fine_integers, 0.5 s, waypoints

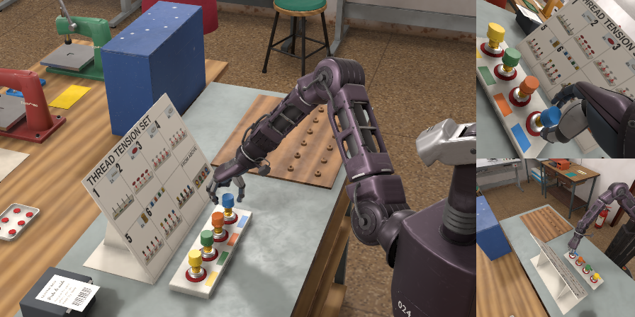R 151 -601 87, 0 0 -100, 84 -55 0, 45, tips 13 11 104, 20 68 105, 5 69 105, -8 34 56, -18 33 50. Base. Camera 860 538 1127, -45 -69 -57, -83 56 -2
15138,-60055,8701,-27588,-14962,16,4482,1285,1069,10416,2017,6768,10511,493,6855,10501,-805,3403,5571,-1761,3316,5011,0,0,0

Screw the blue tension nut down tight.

15197,-60105,8615,-18712,-25240,-28,4518,1299,1078,10419,2007,6857,10499,491,6861,10497,-806,3404,5573,-1745,3318,5023,5,-2,3
